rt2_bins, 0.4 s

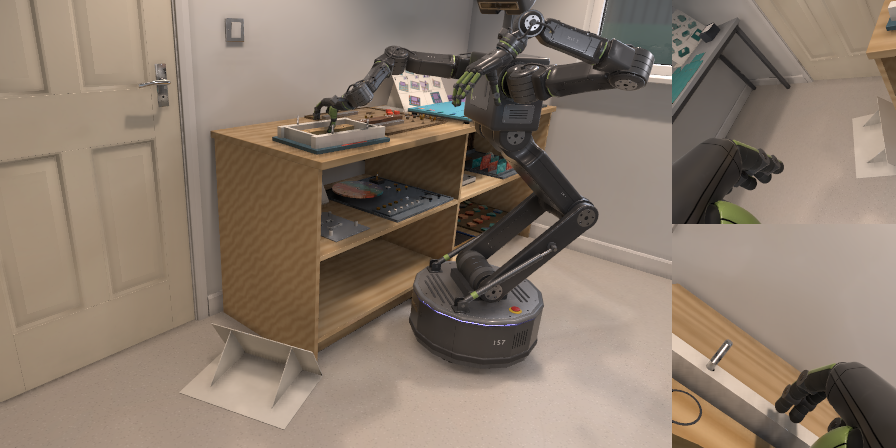R 632 -149 883, 26 -38 -89, 51 -73 45, 65, tips 15 7 125, 24 86 126, 6 87 126, -10 40 66, -21 39 59. L 283 432 1057, 0 0 -100, -100 0 0, 96, tips 15 12 123, 21 -106 124, 4 -106 125, -13 -107 122, -28 -104 102. Base. Camera 840 1793 1254, -13 -92 -37, -99 12 3

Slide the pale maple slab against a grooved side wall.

0 131 123 128 128 128 128 88 129 129 127 128 128 128 128 128 128 128 128 128 128 128 128 128 128 128 128 128 128 0 128 128 128 128 128 128 128 128 128 128 128 128 128 128 128 128 128 128
